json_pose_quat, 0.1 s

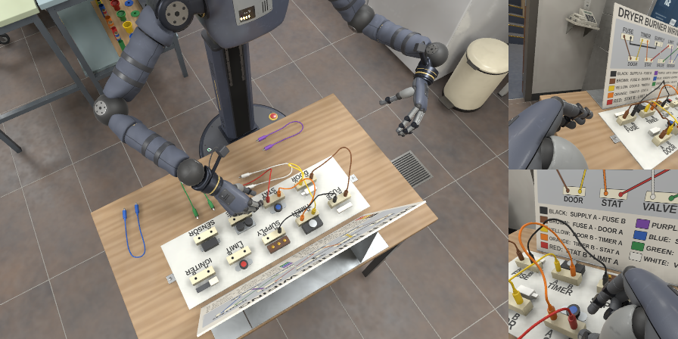R 534 -246 81, -1 61 -79, 100 7 4, 10, tips 14 29 124, 15 65 126, 6 44 74, -10 40 66, -21 39 59. L 539 236 140, -15 -79 -59, -96 25 -9, 96, tips 15 12 123, 21 -106 124, 4 -106 125, -13 -107 122, -28 -104 102. Camera 941 -442 1131, -42 20 -89, 51 86 -4
{"right": {"position": [0.534, -0.246, 0.081], "rotation": [0.223, -0.641, -0.697, -0.232], "gripper": 0.010, "thumb": [0.014, 0.029, 0.124], "index": [0.015, 0.065, 0.126], "middle": [0.006, 0.044, 0.074], "ring": [-0.010, 0.040, 0.066], "little": [-0.021, 0.039, 0.059]}, "left": {"position": [0.539, 0.236, 0.140], "rotation": [0.334, 0.529, -0.718, 0.307], "gripper": 0.096, "thumb": [0.015, 0.012, 0.123], "index": [0.021, -0.106, 0.124], "middle": [0.004, -0.106, 0.125], "ring": [-0.013, -0.107, 0.122], "little": [-0.028, -0.104, 0.102]}}

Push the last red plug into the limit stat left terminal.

{"right": {"position": [0.521, -0.260, 0.087], "rotation": [0.176, -0.662, -0.706, -0.180], "gripper": 0.011, "index": [0.015, 0.064, 0.125], "ring": [-0.010, 0.040, 0.065]}}
